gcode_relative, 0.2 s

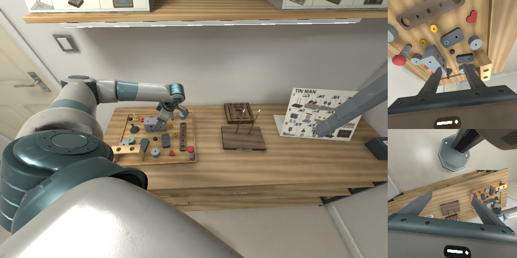R 411 -105 1359, -4 19 -98, -26 95 19, 128. L 440 536 945, -23 44 -87, -89 -45 0, 68. Base. Head 36 51. Camera 117 47 1583, 51 37 -78, 59 -81 0

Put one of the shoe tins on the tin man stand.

T2 G91 G1 X-14.7 Y8.0 Z-14.0 A-0.8 B-0.6 C14.5 S67.9
